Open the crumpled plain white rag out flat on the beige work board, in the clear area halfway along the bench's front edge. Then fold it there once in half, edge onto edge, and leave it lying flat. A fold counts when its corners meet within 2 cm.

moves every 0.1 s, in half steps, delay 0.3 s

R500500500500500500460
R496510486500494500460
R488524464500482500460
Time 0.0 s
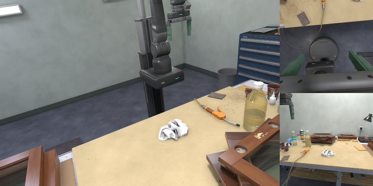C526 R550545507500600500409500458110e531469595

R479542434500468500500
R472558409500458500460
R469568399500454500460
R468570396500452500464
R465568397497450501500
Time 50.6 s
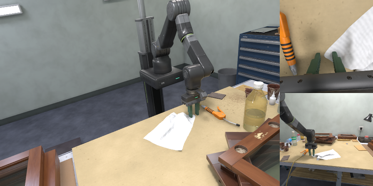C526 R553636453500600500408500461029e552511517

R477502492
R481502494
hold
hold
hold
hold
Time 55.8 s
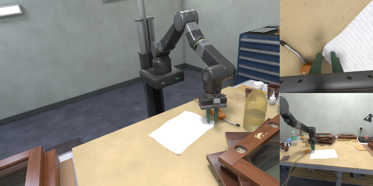C526 R569634432500600500400500505022e560525509

hold
R499486502
R499468502
R491444500502494501500
R476426494504484502500
R454414488507472504500
R433410484511458504500
R422406480515450506500
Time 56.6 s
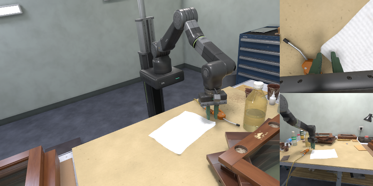C526 R567625431500600501400500502022e558520511

R418408480514448508500
R417410482514448508500
R417408482515448506500
R432422483513456505500
R455448491509470505500
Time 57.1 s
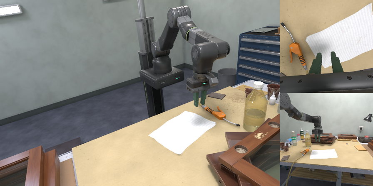C526 R548601426492599510408497461022e549520509

R479474497504484505500
R493488501501494503500
R499498502
hold
hold
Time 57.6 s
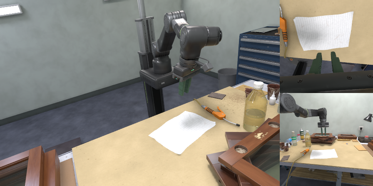C526 R535586422485598515423498436022e545524506

R508516518496500498504
R518540537496500495500
R528560557494502494500
R536576568491502491500
R538584576490500490500
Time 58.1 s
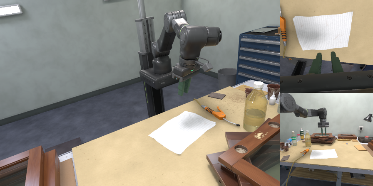C526 R536589425485598514423498436022e545518510

R536584577490500490500
R536586577491502491500
R537586575491502491500
R534584571490500492500
R532582563491500491500
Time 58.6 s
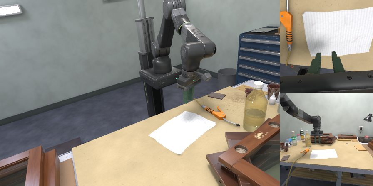C526 R545611443494600506423499437026e548505520

R521570541
R507556517
R502538505
R501522503
R501508503
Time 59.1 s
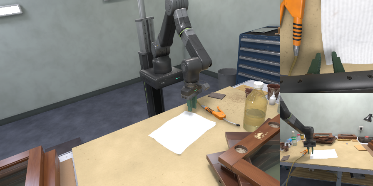C526 R552632458500600500422500437026e552506520

hold
R499502502
hold
R497502501500500500474
R489502494
R482502488
R485502490
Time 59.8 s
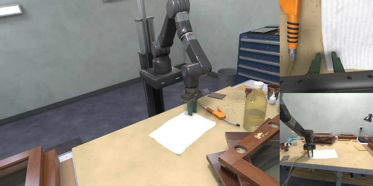C526 R552636458500600500422500437026e552508519

hold
hold
hold
R497488501
R496472500
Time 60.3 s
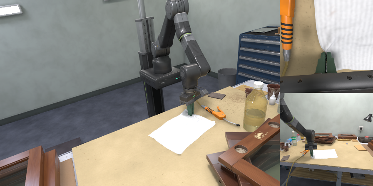C526 R550636456500600500422500437002e551509518

R489446494
R483428489499500502500
R473426478492500510500
R461434472485500519500
R453442465482500524500
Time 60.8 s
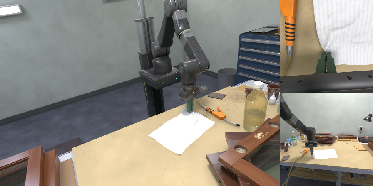C526 R548627454500600500422500437002e548504522

R450446461478500527500
R446456457478500527500
R442464457478500527500
R439482453480500523500
R437498452486500517500
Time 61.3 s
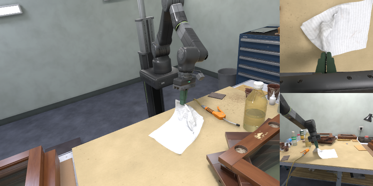C526 R535612444479596484425473439002e547498527

R437514452492500510500
R438526455
R445538459503500495500
R450546461508500490500
R453550465509500487500
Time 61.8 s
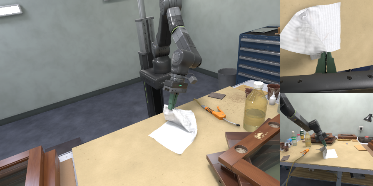C526 R519612431467591474429458443002e541504520

R457550470510500485500
R464546474515500481500
R473540478518500476500
R479536484520500472500
R483530489522500473500
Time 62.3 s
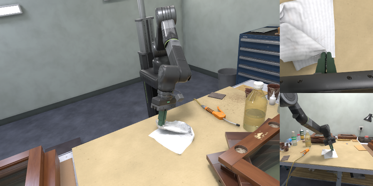C526 R506626421479597484425474439002e532520507

R489522494516500479500
R495512497509500487500
hold
hold
hold
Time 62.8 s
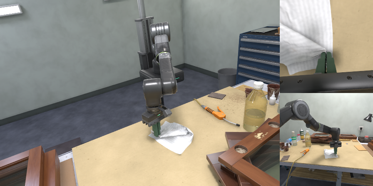C526 R502634418500600500422500437002e524535499

hold
hold
R501498503500500500526
hold
hold
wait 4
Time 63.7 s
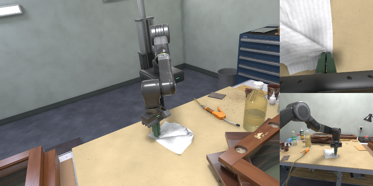C526 R502634418500600500422500437012e524536499

hold
R501496503
R499482502
R502462501
R511440501500508500500
R525426500502520501500
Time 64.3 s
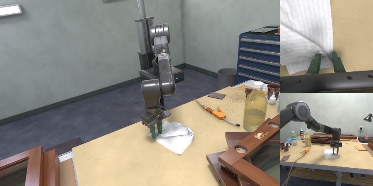C526 R502632418500600500422500437028e524535500

R542424498505536503500
R555428496507552504500
R561432497509558505500
R560434499509556505500
R547450498505542503500
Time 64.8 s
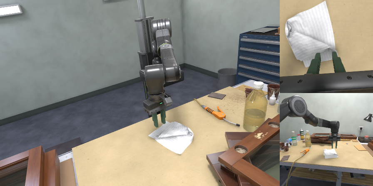C526 R510615417499600503409500459028e529529502

R528470499504526502500
R511486501502512501500
hold
hold
hold
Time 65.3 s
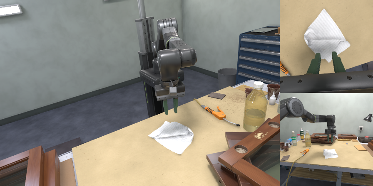C526 R520604416498600509400499491028e534530502

R498514512499514502500
R495530522496530503500
R489546533495546504500
R487556541495560504500
R485566544494566503500
R486564542493566505500
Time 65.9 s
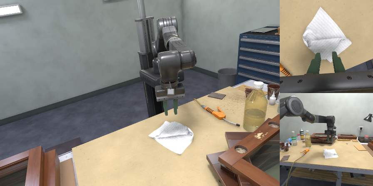C526 R520608419498600508400497506028e533526504

R488560539494562506500
R492554532495554504500
R494554524496534503500
R497552514
R501538507
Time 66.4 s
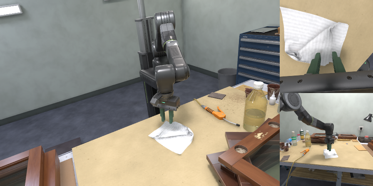C526 R516626429497600504421495561028e532522506

R501522503
hold
hold
R502502501
hold
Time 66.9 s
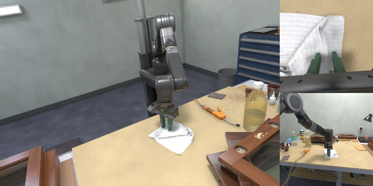C526 R515636431497600503427495569028e532525504

R502502501500500500472
R505502498
R509502496
R513502493
R513502493
R509502496
hold
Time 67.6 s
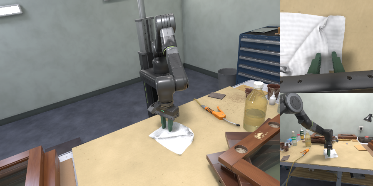C526 R516636430497600503427496569005e532526504

R502502501
hold
hold
R500488500498508499500
R501470498497516496500
R500450491490528492500
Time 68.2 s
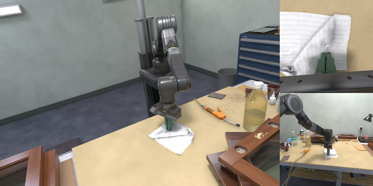C526 R517636429497600503427495569002e533527503

R500438484484542491500
R501442478479552488500
R501454473477558487500
R500466470475560491500
R499474468475562495500
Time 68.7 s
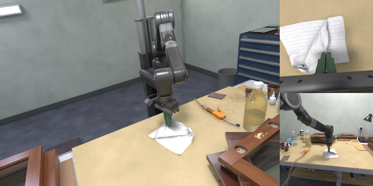C526 R517624425503600492452508587002e531519508

R501484464476562498500
R501492462479562497500
R501500462488564498500
R499508461496564498500
R500520463506566497500
